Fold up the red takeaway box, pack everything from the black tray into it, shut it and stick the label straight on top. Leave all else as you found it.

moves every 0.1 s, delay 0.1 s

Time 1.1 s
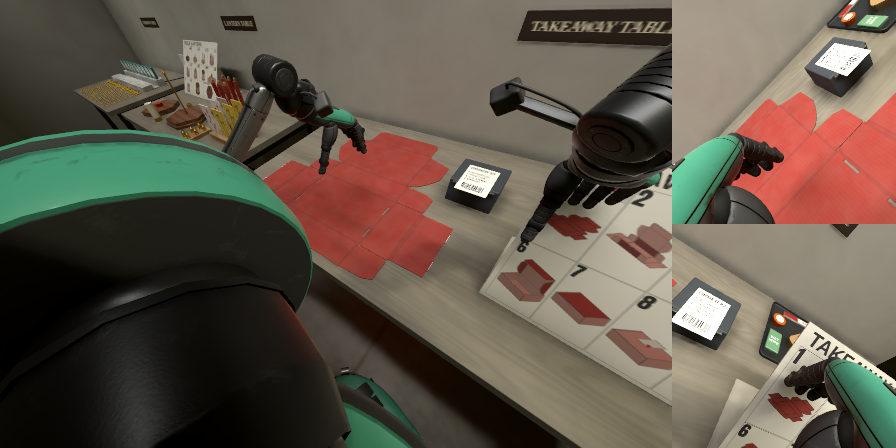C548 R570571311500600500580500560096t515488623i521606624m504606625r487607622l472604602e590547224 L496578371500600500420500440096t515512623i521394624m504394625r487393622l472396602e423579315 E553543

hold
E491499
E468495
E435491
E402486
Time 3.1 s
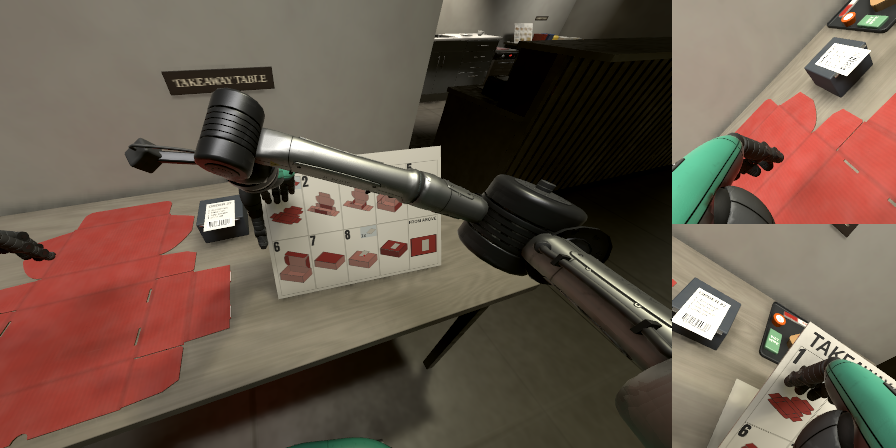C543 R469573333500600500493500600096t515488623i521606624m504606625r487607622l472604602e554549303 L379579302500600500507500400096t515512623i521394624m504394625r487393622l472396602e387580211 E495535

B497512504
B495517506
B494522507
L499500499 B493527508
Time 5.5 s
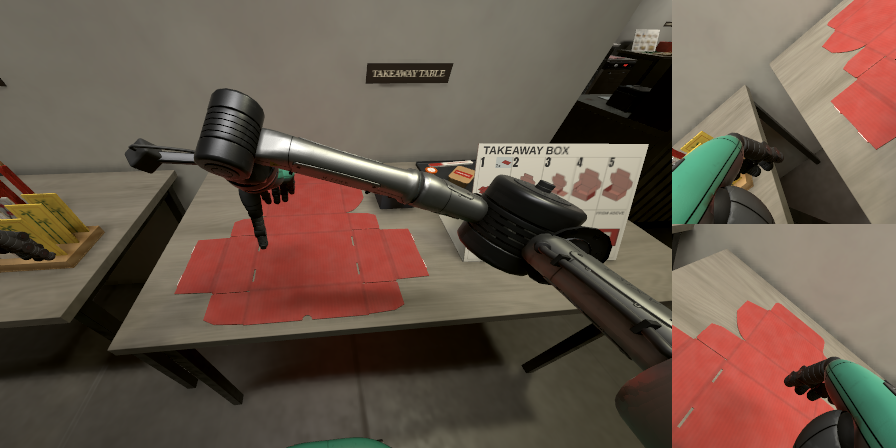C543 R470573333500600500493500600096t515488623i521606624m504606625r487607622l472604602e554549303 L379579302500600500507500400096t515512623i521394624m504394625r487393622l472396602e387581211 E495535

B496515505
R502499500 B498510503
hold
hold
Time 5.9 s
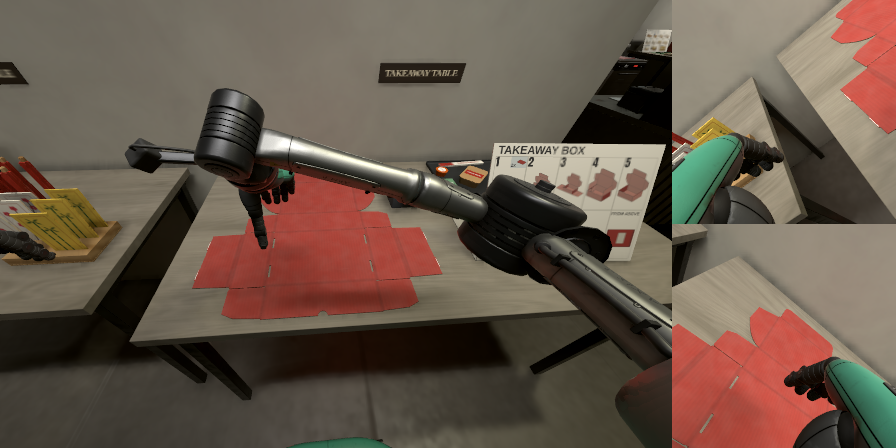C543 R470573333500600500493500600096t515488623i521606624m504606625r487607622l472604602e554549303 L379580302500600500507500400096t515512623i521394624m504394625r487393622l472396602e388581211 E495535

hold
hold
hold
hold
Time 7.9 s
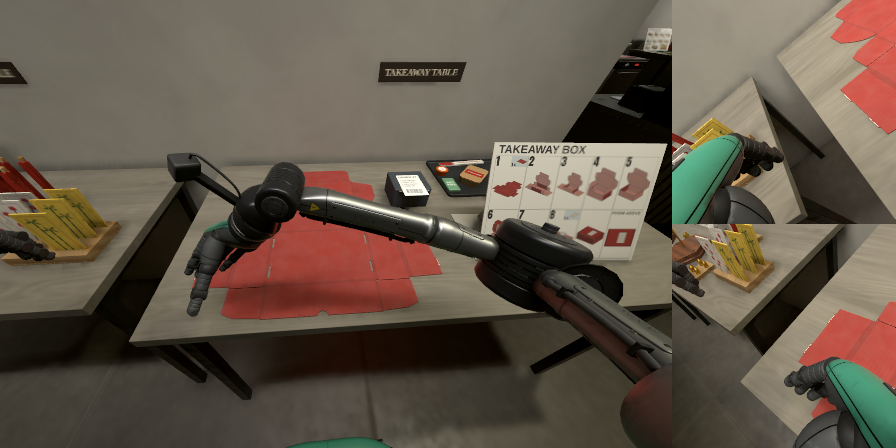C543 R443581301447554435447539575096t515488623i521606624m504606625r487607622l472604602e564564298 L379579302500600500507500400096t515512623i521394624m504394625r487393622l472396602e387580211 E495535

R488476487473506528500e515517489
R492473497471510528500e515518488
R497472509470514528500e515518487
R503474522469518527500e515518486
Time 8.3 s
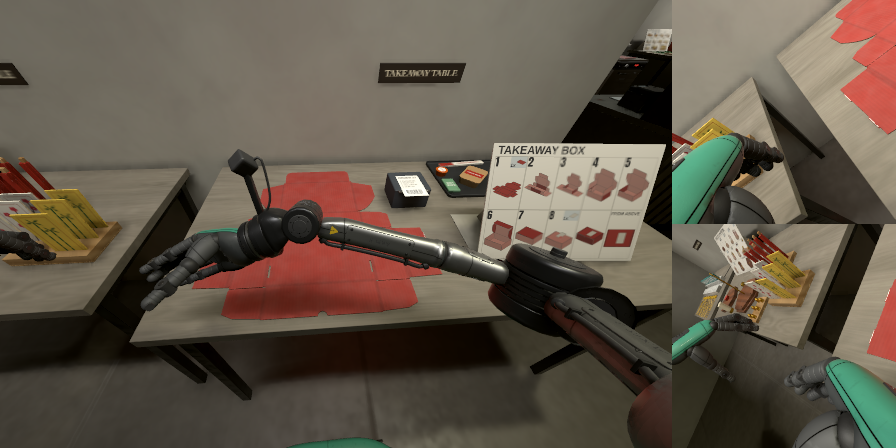C543 R438567299426499433439544566096t515488623i521606624m504606625r487607622l472604602e570571293 L379580302500600500507500400096t515512623i521394624m504394625r487393622l472396602e387581211 E495535

R510480534468522526500e515518485
R516487546467526524500
R522496555466529521500
R527504562466532519500e507513488
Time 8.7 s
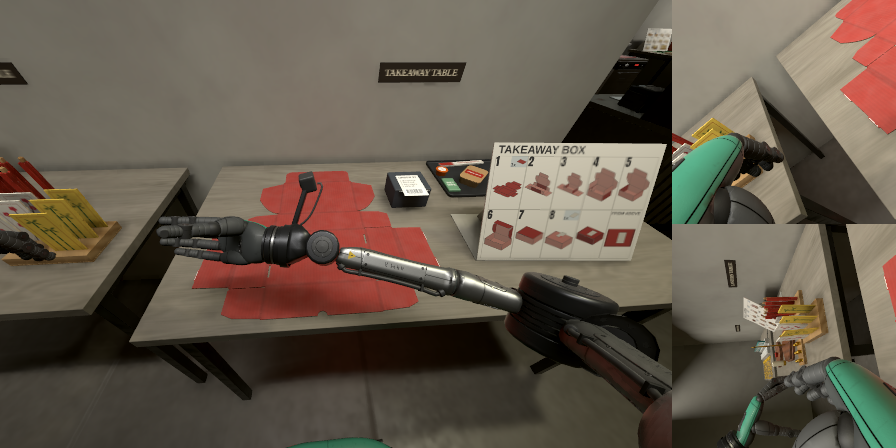C543 R444559319419447477446555564096t515488623i521606624m504606625r487607622l472604602e575578287 L379579302500600500507500400096t515512623i521394624m504394625r487393622l472396602e387580211 E495535

R531512566466534517500
R533521567464535515500e494513491
R534524564462535515500
R534531559459534515500
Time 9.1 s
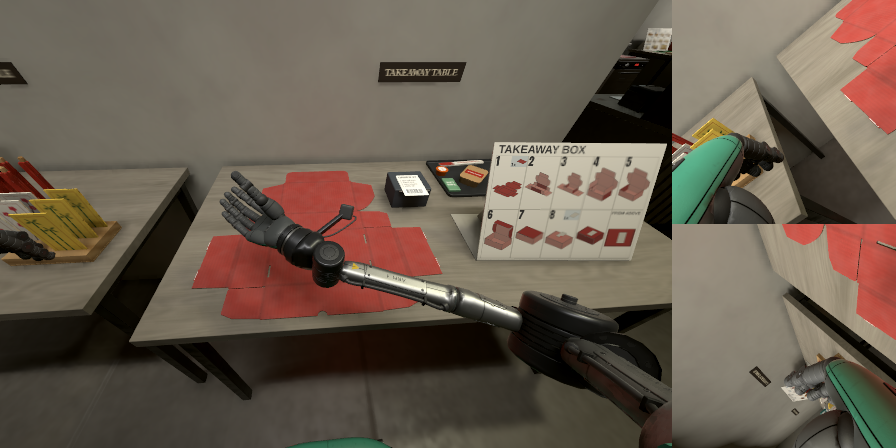C543 R459566350440435547461575554096t515488623i521606624m504606625r487607622l472604602e573583283 L379579302500600500507500400096t515512623i521394624m504394625r487393622l472396602e387580211 E495535

R534536553456533516500
R533541542454531517500
R532543530453528519500
R532542518454526521500e485500503
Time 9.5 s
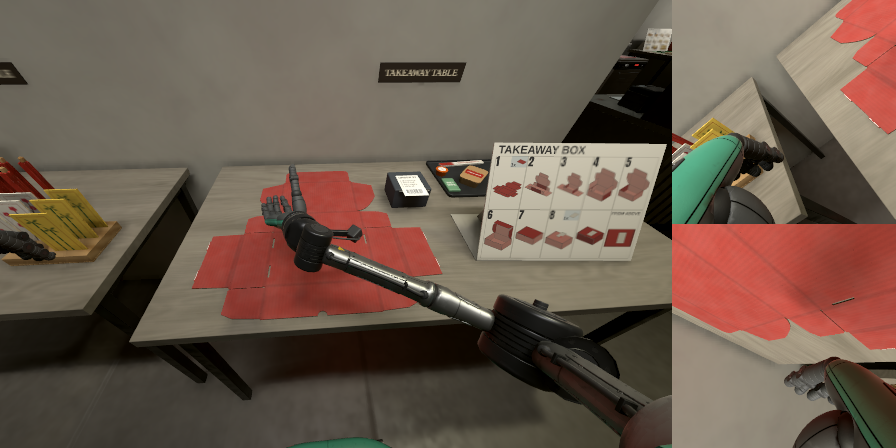C543 R474582369481469593458589521096t515488623i521606624m504606625r487607622l472604602e566585284 L379579302500600500507500400096t515512623i521394624m504394625r487393622l472396602e387580211 E495535

R532540508457524523500e493497504
R531535501460523523500e499496504
R529530496462523523500e503495503
R527523492465523522500e506495503
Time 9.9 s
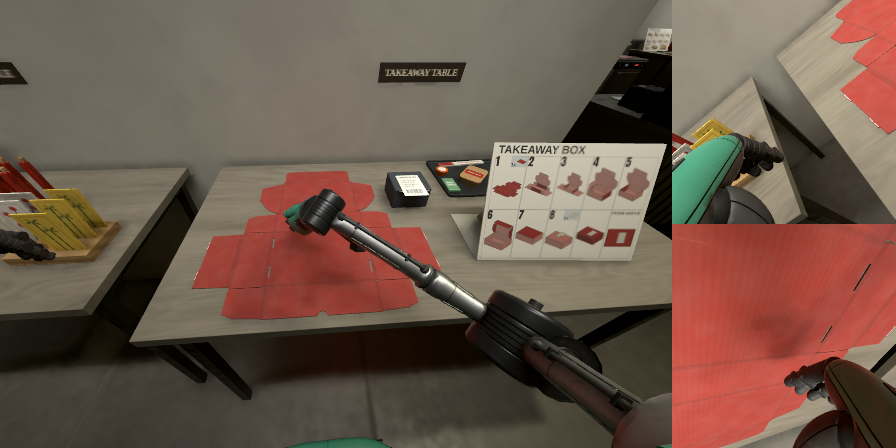C543 R489602372516531594431571488096t515488623i521606624m504606625r487607622l472604602e563585285 L379579302500600500507500400096t515512623i521394624m504394625r487393622l472396602e387580211 E495535

R523517489468522521500e508496503
R520511487470520520500e509496502
R517505487471518518500e508496502
R513500486474517517500e508495502
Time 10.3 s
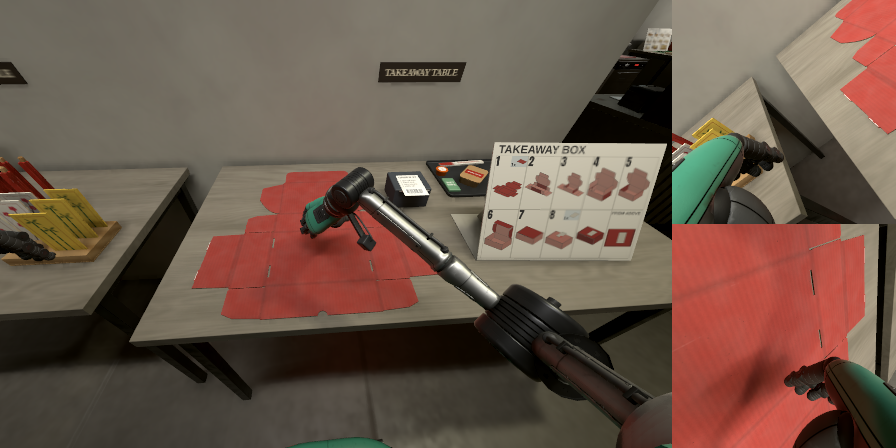C543 R500610365523580556407535489096t515488623i521606624m504606625r487607622l472604602e567582286 L379579302500600500507500400096t515512623i521394624m504394625r487393622l472396602e387580211 E495535

R511497486476516515500
R508493488478513513500e506496501
R506492489480511512500
R506490491483510510500e507497501
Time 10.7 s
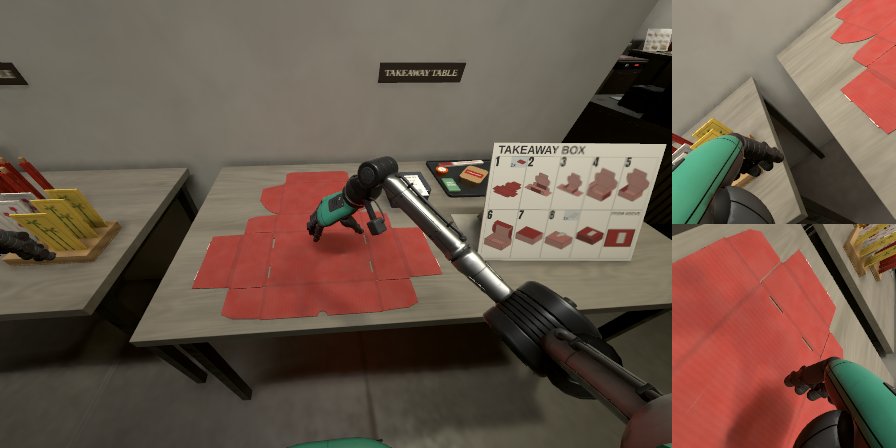C543 R503609358512597522401512501096t515488623i521606624m504606625r487607622l472604602e569581286 L379579302500600500507500400096t515512623i521394624m504394625r487393622l472396602e387581211 E495535

R505491491486508508500
R504491493489506507500
R503492494491504506500e504497500
R502494496493503504500
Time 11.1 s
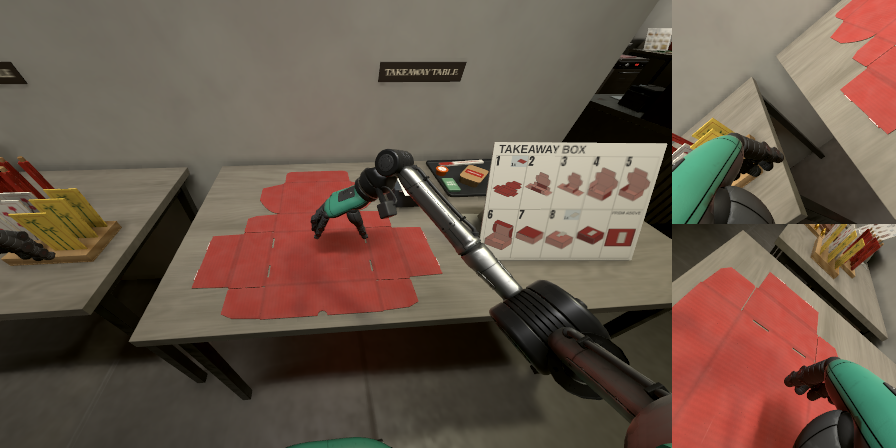C543 R504605354502600504400502509096t515488623i521606624m504606625r487607622l472604602e572580286 L379579302500600500507500400096t515512623i521394624m504394625r487393622l472396602e387580211 E495535

R502496498496502502500
R501499499498501501500
hold
hold
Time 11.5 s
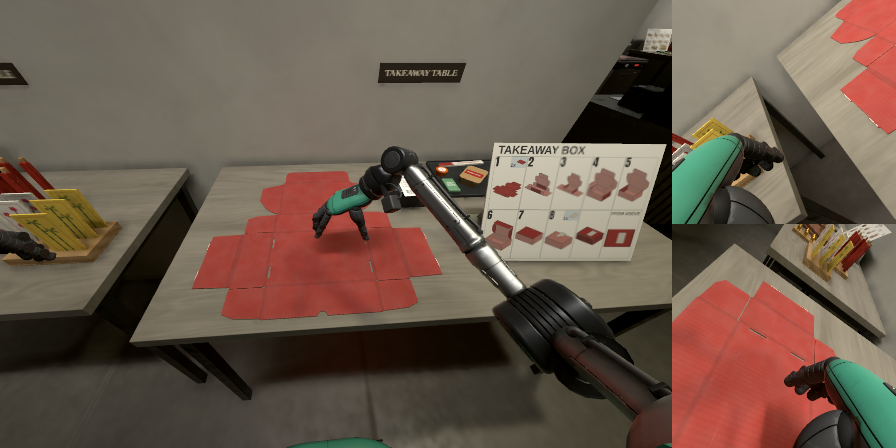C543 R505604353500600500401500511096t515488623i521606624m504606625r487607622l472604602e572580287 L379579302500600500507500400096t515512623i521394624m504394625r487393622l472396602e387581211 E495535

hold
Lm500503500
Li498500500m500520498r500513502l500503502
Li496500500m500547483r501546492l502524507
Li495500500m502556459r502561468l506556494
Lm502540454r502550450l507561465
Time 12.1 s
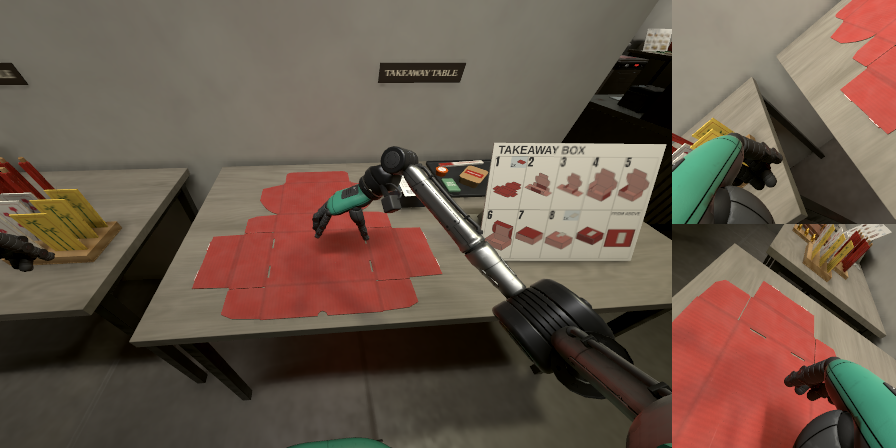C543 R505604353500600500401500511096t515488623i521606624m504606625r487607622l472604602e572580287 L379579302500600500507500400079t515512623i517394624m504441608r488438613l474423609e387581211 E495535

Li498500500m502516467r501521456l504539454
Lr501505475l502510464
Lm500500496l500499488
Lt500499500i500501500r501500496l501499495
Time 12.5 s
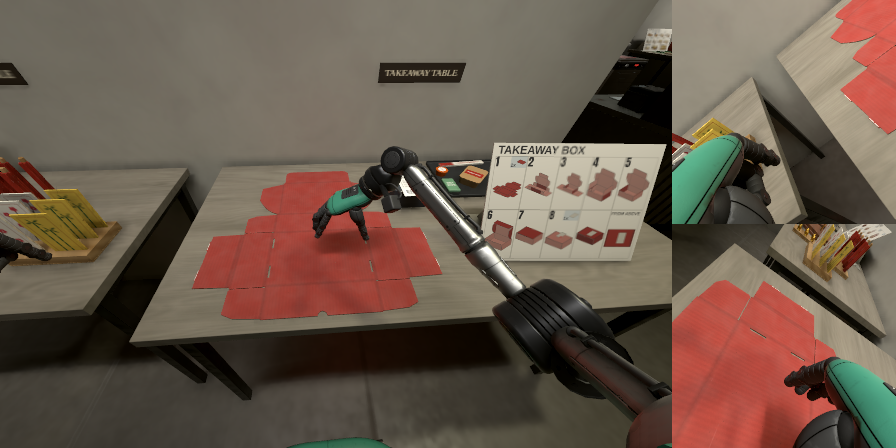C543 R505604353500600500401500511096t515488623i521606624m504606625r487607622l472604602e572580287 L379579302500600500507500400072t515512623i516395624m506456575r490460568l479462562e387581211 E495535

R500502500 L507501501t500497501i500504501m500500499
R500505500 L517504502501501500500t500496501
R499508500 L528508503502501500500t500496501i500503501l500500499
R499510500 L538510504503501500500i499504501
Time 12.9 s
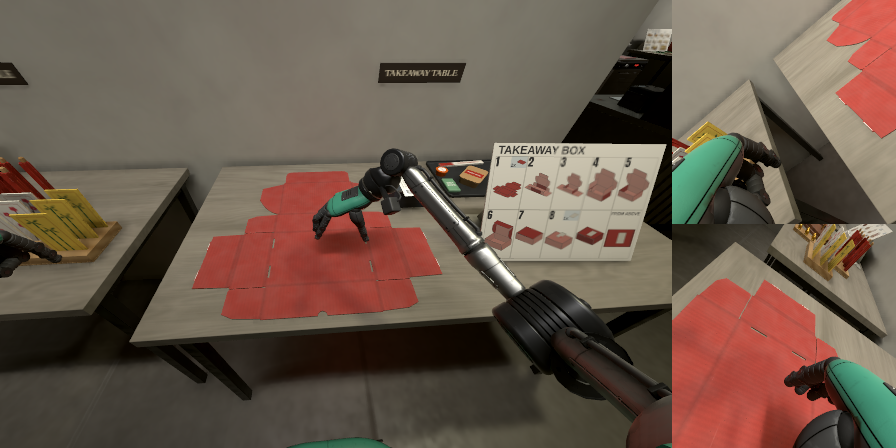C543 R505606353500600500401500511096t515488623i521606624m504606625r487607622l472604602e572581286 L386581303500600501506501400066t515508624i516399625m506456574r490460566l479461560e389582210 E495535

R500512499 L542512505504501500500t500497501
R501512499 L543512505504502500500t500489502i500512502m500500499r500500498l500500498
R501512500 L543512504503502500500t500497500i500503500m501500500r499500500l500500499
R500511500 L543512504503501500500t500497499i500502499m500500501
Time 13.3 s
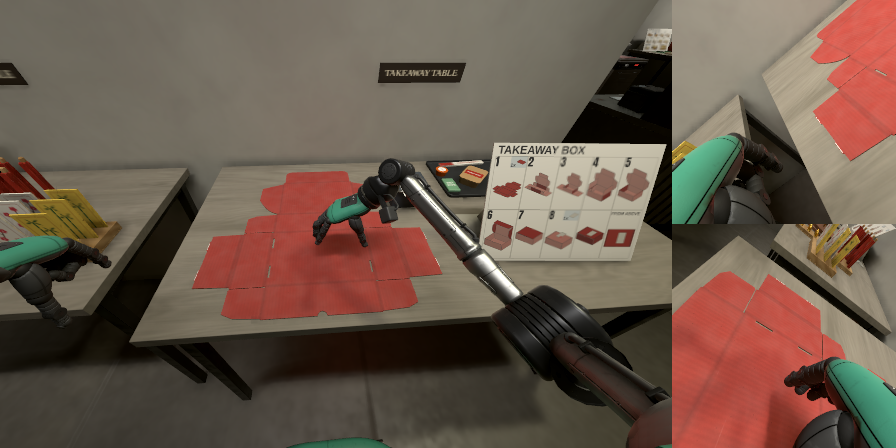C543 R505611353500600500401500511096t515488623i521606624m504606625r487607622l472604602e572582285 L402586305500600506504506400055t515502626i515407627m506456574r490460565l479461559e392585209 E495535

R499511500 L536511506503501499500t500496499i500499499m500500501r500500501l500500501
R499511500 L519506504t500498499i500503499
R499508499 Lt500496500i500505499
L500500500t500495500i500505501m500500499
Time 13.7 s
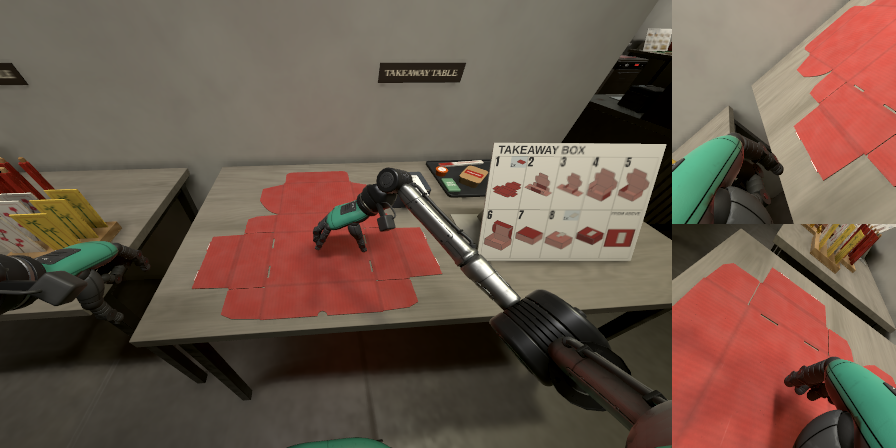C543 R504616353500600500401500511096t515488623i521606624m504606625r487607622l472604602e571583284 L414590307500600509504509400051t515498624i515408625m506456575r490460566l478461560e393587208 E495535

Lt500484500i501514501m500500497r500500498l501499498
Lt500499499i500500499m500500499r499500500l501500500
Lm500500501r500500501
R501501500 L505503503500501500500t500505499i500494500r500500501
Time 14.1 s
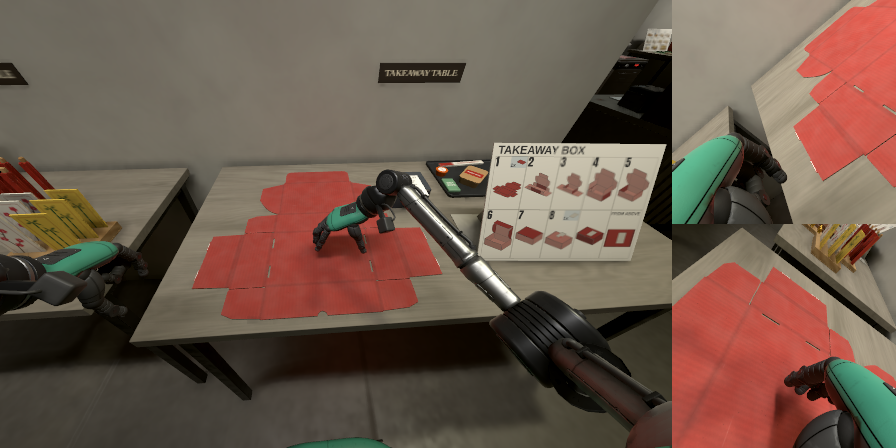C543 R504616353500600500401500511096t515488623i521606624m504606625r487607622l472604602e571583284 L414590307501600509503509400039t516490624i515416625m506456573r490460565l479461559e393587208 E495535

R501504500 L513509506t500496500i500504500m500500499r500500499l500500499
R501508501 L521515509501501501500t500500498i500502494m500500501r500500499l500499500
R501510501 L529520511502502501500t500498493i500502492m500500501r500499500l500500501
R501510500 L532522512503503500500i500500492m500500501r500500501l500500501
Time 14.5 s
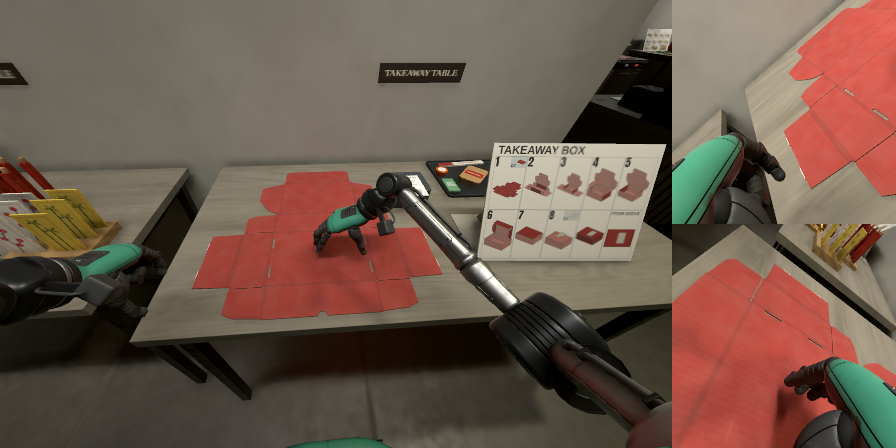C543 R505619353500600500401500511096t515488623i521606624m504606625r487607622l472604602e571584283 L421595310500600510502510400040t516492623i515416622m506457574r490460565l479461559e393587210 E495535

R501509500 L532522513503502500500t500498492i500503492
R500506500 L532522513502502500500t500496491i500504492
R500504500 L534521511502502500500t500495491i500504492
R500502499 L537517507503501500500t500494493i500504495
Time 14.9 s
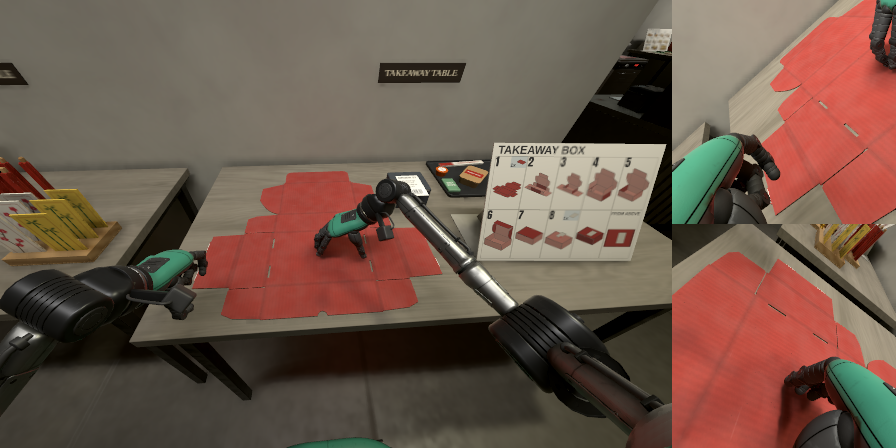C543 R505622353500600500401500511096t515488623i521606624m504606625r487607622l472604602e571585283 L435605315500599513498513401035t516488612i516420611m506456575r490460566l478461560e396590215 E495535

R500502499 L540512501504500500500t501495496i501505498
R500502499 L541510498504500500500t501495498i501505499
R500502500 L541510498504500500500t501495499i501505500
R500502500 L539510498503500500500t500495500i500505500
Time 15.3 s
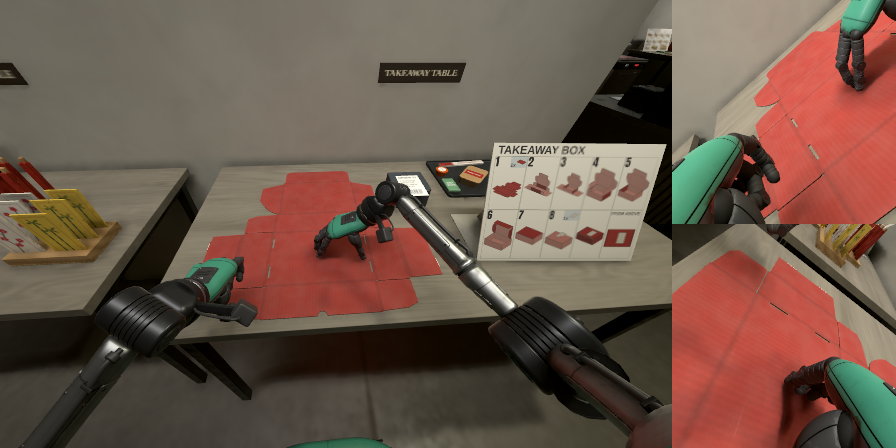C543 R505623353500600500401500511096t515488623i521606624m504606625r487607622l472604602e571585283 L455611316500598519498519402025t517481606i517426607m506456575r490460566l478461560e406599219 E495535

R500503500 L536510498503501499500
R501504500 L531509496504501499500i500502500
R501505500 L526508493504500500500t500501500i500502500
L520507493503500500500t500497499i501506498m500500498r500500498l500500498
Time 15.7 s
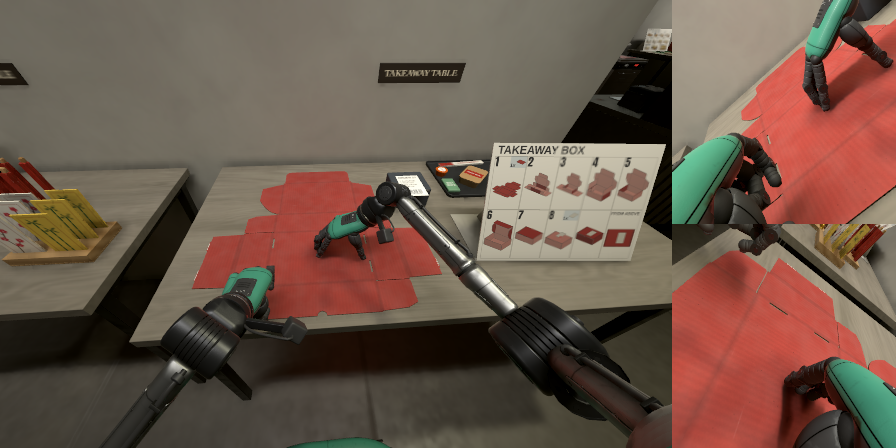C543 R505623354499600501401499511096t515488623i521606624m504607625r487607622l472604602e571585282 L469615314500597524497524403019t516478607i517430608m506456575r490460566l478461560e415603219 E495535

R500505500 L515506495502500500500t500499500i500499500m500500499r500500499l501500500
R500505500 L508504498i500498500
L503501500m500500501r500500501l500500501
hold
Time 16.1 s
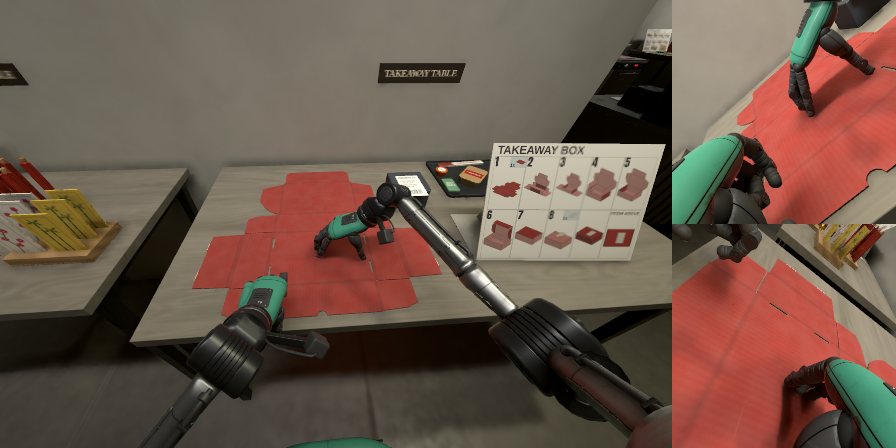C543 R505624354498600501401498511096t515488623i521606624m504606625r487607622l472604602e571585282 L473617313500597525497525403018t516476607i517429607m506456574r490460566l478461560e417604218 E495535

Rm499500501
hold
Rm499500502
hold
L499500501
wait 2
L500505502499500499500
Rm499501500 L500509503498500499500
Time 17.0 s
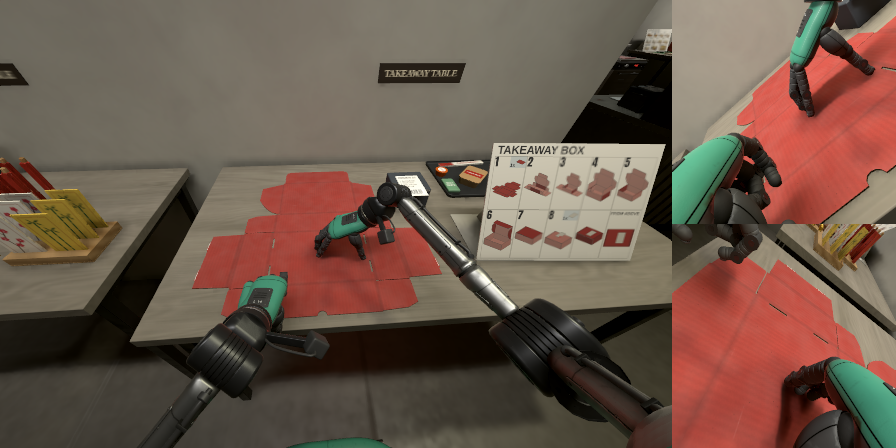C543 R505623354498600501401498511096t515488623i521606624m504606626r487607622l472604602e571586282 L473617313500597525497525403018t516476607i517429607m506456574r490460566l478461560e417604218 E495535

L500514504496500500500
L500517504495500500500e501501507
L501515504495500499500
L501512504
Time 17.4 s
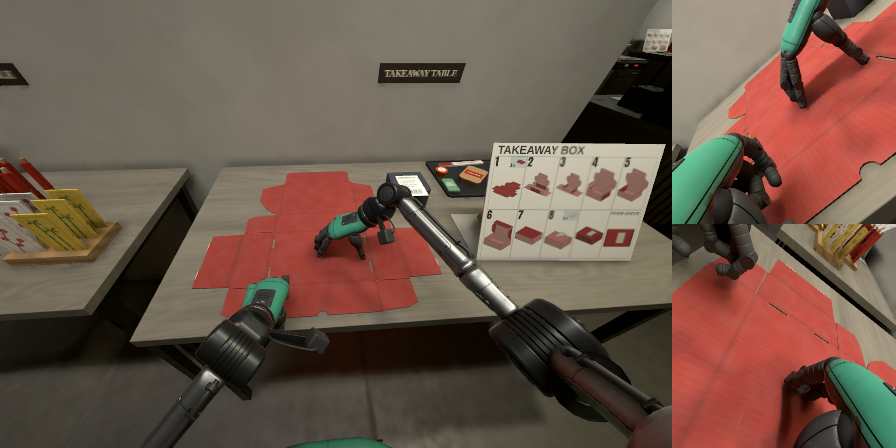C543 R505623354498600501401498511096t515488623i521606624m504606625r487607622l472604602e571586282 L473623314501598519498519402018t516476607i517429607m506456574r490460566l478461560e418604219 E495535

L500508503499500500500
L500505501
L500504501
L500504501
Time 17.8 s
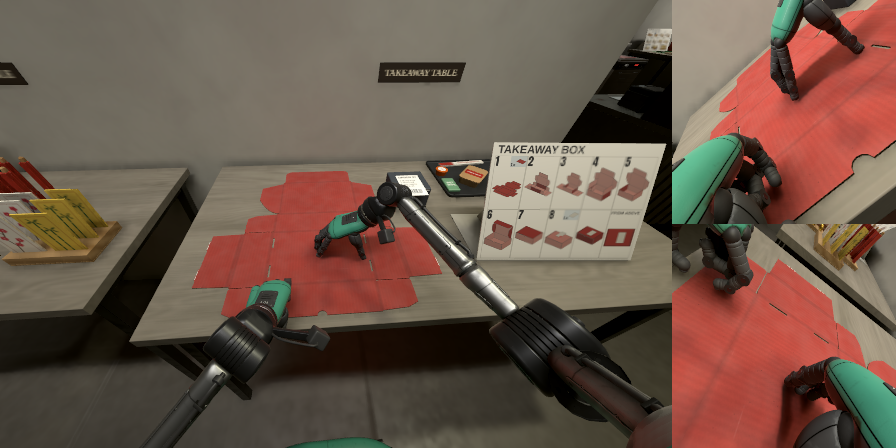C543 R505623353498600501401498511096t515488623i521606624m504606625r487607622l472604602e571586282 L474626315501598518498518402018t516476607i517429607m506456574r490460566l478461560e418604220 E495535

L500503501
L500502501
hold
hold
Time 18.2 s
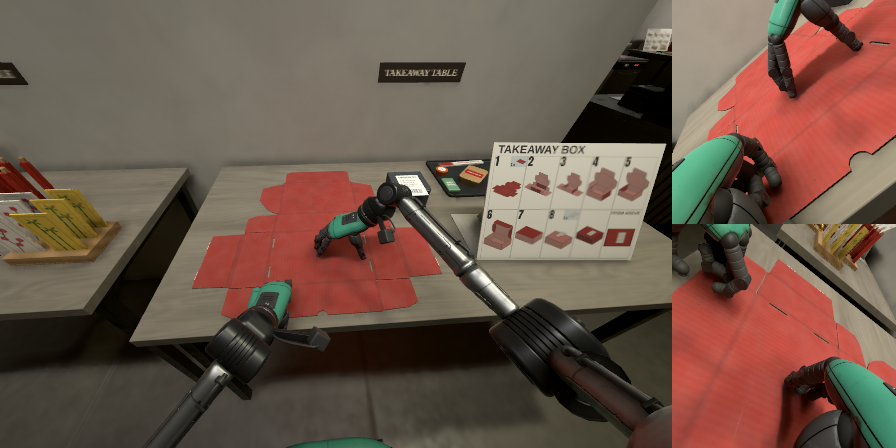C543 R505623353498600501401498511096t515488623i521606624m504606625r487607622l472604602e571586282 L474627315501598518498518402018t516476607i517429607m506456574r490460566l478461560e418604219 E495535

hold
L500501500
hold
L499502501
L499502502t501501500
L499502504
L499502505
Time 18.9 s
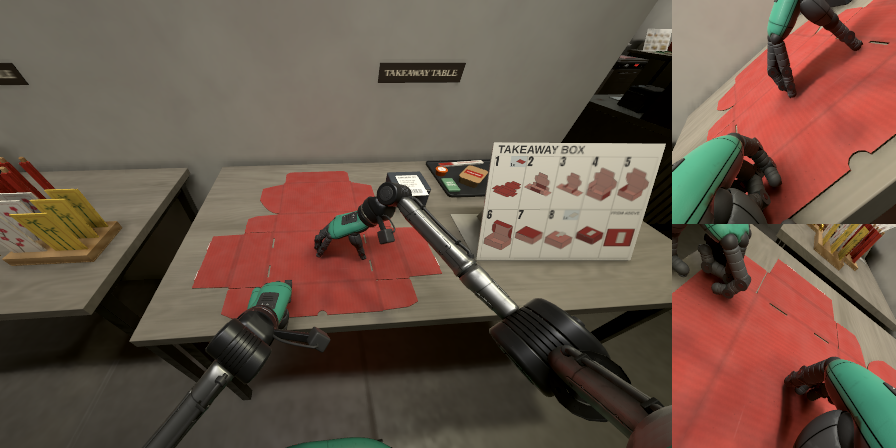C543 R505623354498600501401498511096t515488623i521606624m504606625r487607622l472604602e571586282 L474627315501598518498518402019t517477606i517429607m506456574r490460566l478461560e418604220 E495535

L499501505
L499502504
L499502504t500500501
L498502504
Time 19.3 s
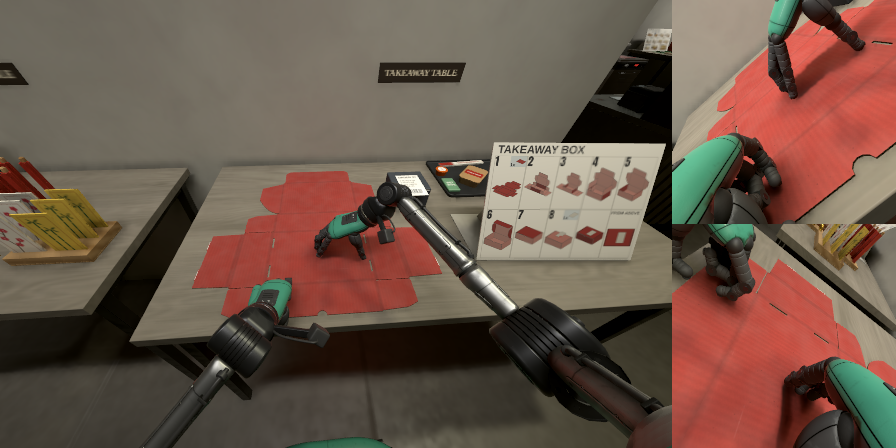C543 R505623354498600501401498511096t515488623i521606624m504606625r487607622l472604602e571586282 L473627316501598518498518402019t517477606i517429607m506456574r490460566l478461560e418604221 E495535

L498502505
L499503506
L499503506
Rm501498501 L499503505
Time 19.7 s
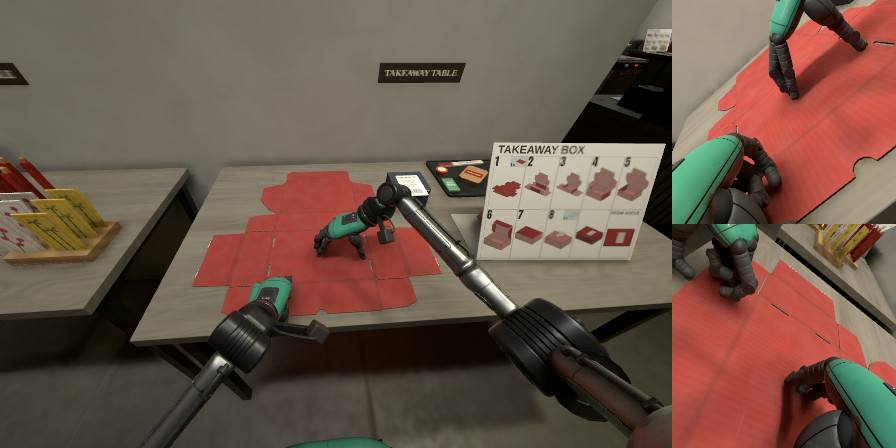C543 R505623354498600501401498511096t515488623i521606624m502609625r487607622l472604602e571586283 L473627318501598517498517402020t517478607i517429607m506456574r490460566l478461560e419604222 E495535

L499503505t500498500
Rm502497501 L499503505
hold
Rm502496501 Lt500497500
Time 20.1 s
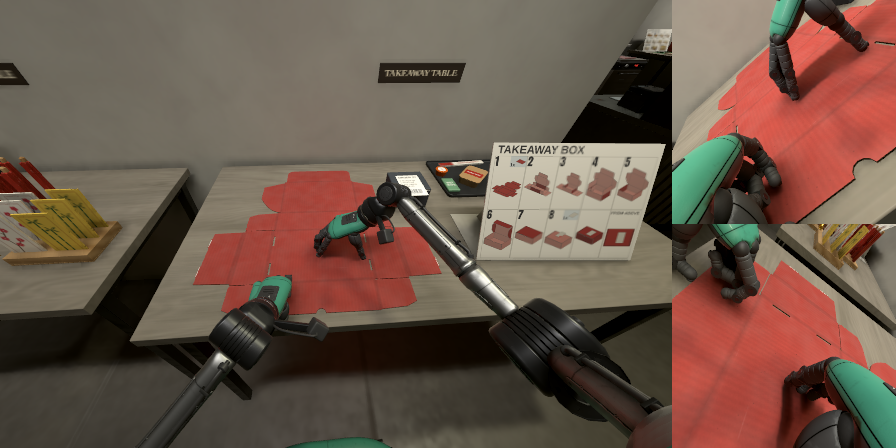C543 R505623354498600501401498511096t515488623i521606624m503609625r487607622l472604602e571586283 L473627318501598517498517402020t517478607i517429607m506456574r490460566l478461560e419605222 E495535

hold
Rm502495501
Lt500496500
Rt501501500 L499502503
Rm503494501 L499501503
L499500503t500495499
L500499503
Rm502494501 L500497503
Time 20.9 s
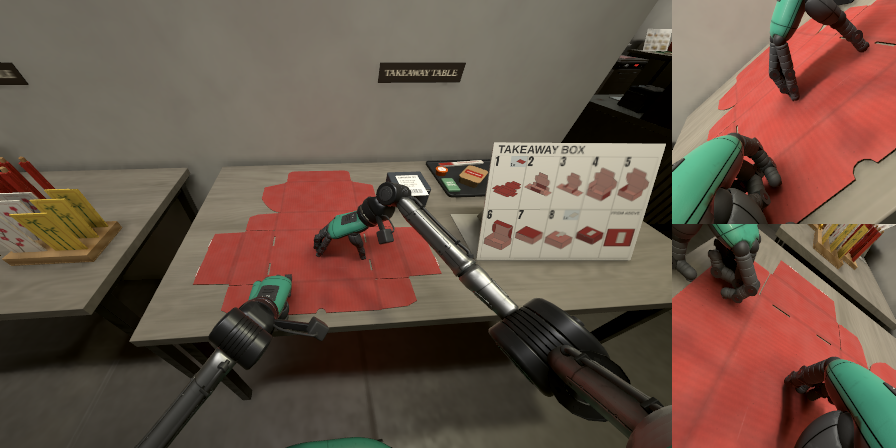C543 R505623354498600501401498511096t516488623i521606624m505607625r487607622l472604602e571585282 L473627318501599517498517402020t517478607i517429607m506456574r490460566l478461560e419605222 E495535

R501505499m501494502 L500496503t500494499
L500496503t500494498
L500496502
L500496502
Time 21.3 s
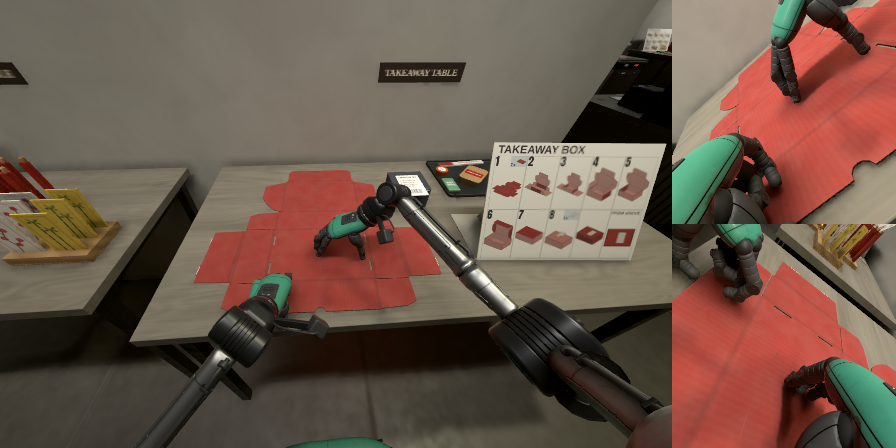C543 R505623354498600501401498511096t516488623i521606624m505606625r487607622l472604602e571586282 L473626319501598517498518402019t516477607i517429607m506456574r490460566l478461560e419605223 E495535

L499497502
Rt499499500m500496501 Lt501498499
L500499500t500503501
hold
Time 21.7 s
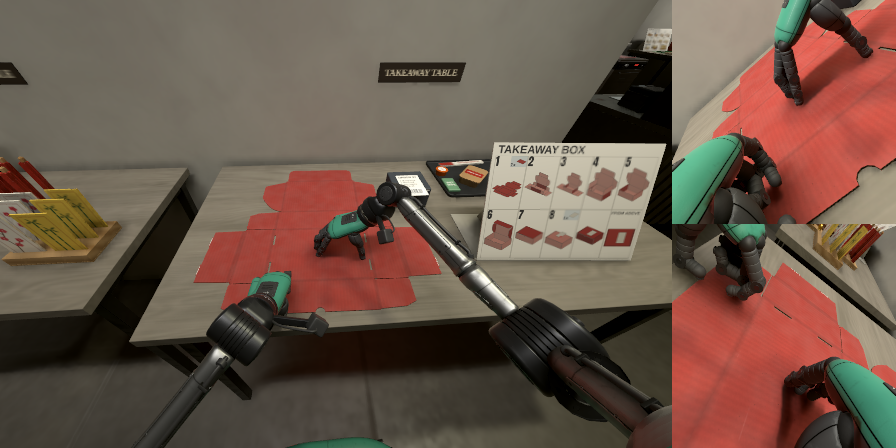C543 R504623354498600501401498511096t515488623i521606624m505606625r487607622l472604602e571586282 L473625319501598518498518402015t517473605i517429607m506456574r490460566l478461560e419605223 E495535

Lt500503501
Rm500497502
L500501501
L500501500
Rm499497501 L500500497
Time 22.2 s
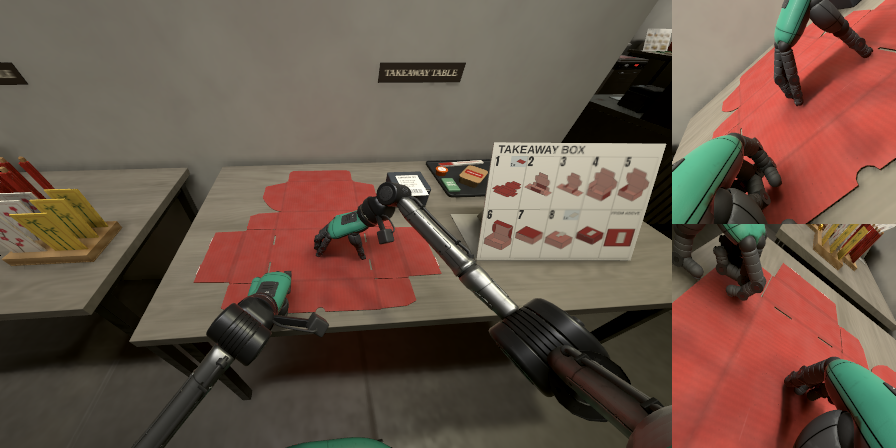C543 R504623354498600501401498511096t515488623i521606624m505606626r487607622l472604602e571586282 L473625319501598518498518402018t517476606i517429607m506456574r490460566l478461560e419605223 E495535

L500501496
L500504496
L500505498
Rm500498501 L500506500
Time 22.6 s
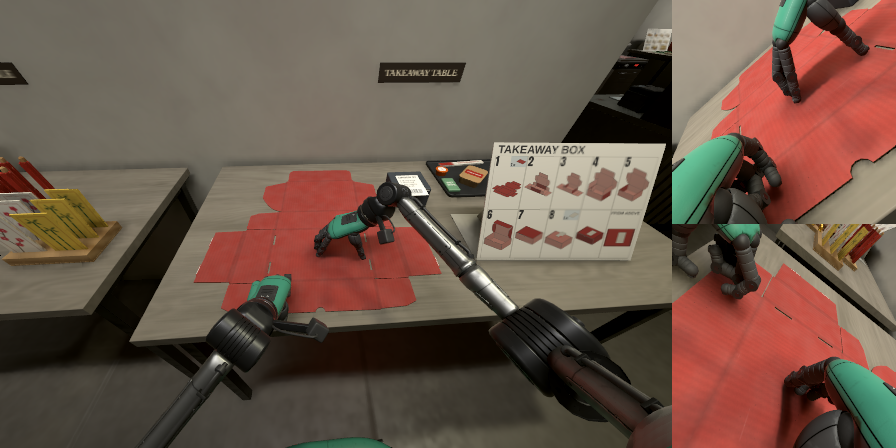C543 R505623354498600501401498511096t515488623i521606624m504606626r487607622l472604602e571586282 L473626317501598518498518402018t517476606i517429607m506456574r490460566l478461560e419604222 E495535

L500506502
L500504503
Rt501500500 L500501504
L500501505
